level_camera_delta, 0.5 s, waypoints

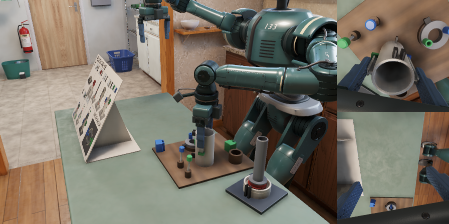R -61 213 1245, 0 100 -1, 81 0 59, 110. L 101 447 808, -1 100 1, 39 -1 92, 74. Base. Camera 546, -1 40 91, 100 3 0

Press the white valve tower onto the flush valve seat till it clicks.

L500484500499502499489 B500500500
